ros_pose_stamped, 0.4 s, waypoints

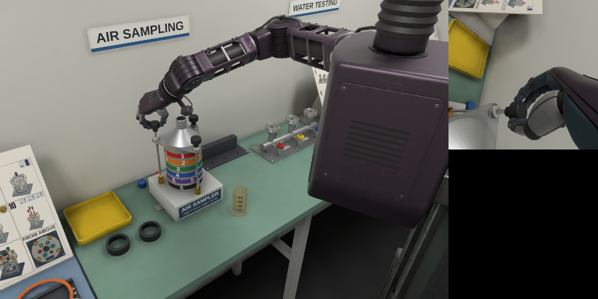R 590 -153 1045, 24 -35 -91, 82 57 0, 21, tips 13 22 104, 20 55 105, 5 56 105, -9 35 47, -18 36 43. Base. Camera 47 478 1487, 39 -75 -54, -88 -47 1
pose: {position: {x: 0.5898, y: -0.1528, z: 1.0453}, orientation: {x: 0.455, y: 0.864, z: -0.099, w: 0.193}}
gripper: {position: 0.0207}
thumb: {thumb_x: 0.0127, thumb_y: 0.0221, thumb_z: 0.1041}
index: {index_x: 0.0205, index_y: 0.0552, index_z: 0.1050}
middle: {middle_x: 0.0053, middle_y: 0.0556, middle_z: 0.1049}
ring: {ring_x: -0.0086, ring_y: 0.0355, ring_z: 0.0469}
little: {little_x: -0.0183, little_y: 0.0355, little_z: 0.0427}
base: {forward: 0.0000, left: 0.0000, turn_left: 0.000}

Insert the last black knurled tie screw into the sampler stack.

pose: {position: {x: 0.5897, y: -0.1528, z: 1.0426}, orientation: {x: 0.451, y: 0.867, z: -0.096, w: 0.189}}
gripper: {position: 0.0065}
thumb: {thumb_x: 0.0146, thumb_y: 0.0423, thumb_z: 0.0973}
index: {index_x: 0.0189, index_y: 0.0448, index_z: 0.1023}
middle: {middle_x: 0.0044, middle_y: 0.0468, middle_z: 0.1011}
ring: {ring_x: -0.0079, ring_y: 0.0339, ring_z: 0.0481}
little: {little_x: -0.0178, little_y: 0.0351, little_z: 0.0428}
